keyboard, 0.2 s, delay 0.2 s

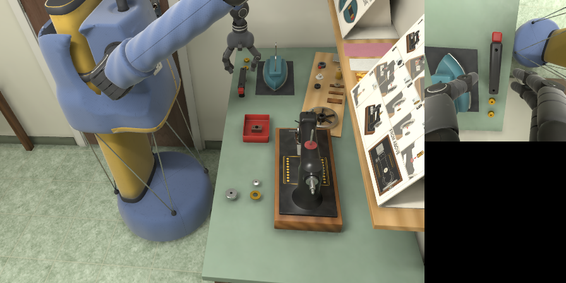R 42 911 1369, 0 100 0, -99 0 13, 69, tips 0 -47 176, 15 45 178, -15 45 178. Base. Camera 1801, -7 70 71, 100 9 0

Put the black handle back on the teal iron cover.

> f9 s1 x7 thumb 0 5 0 index 0 -6 0 middle 0 -5 0
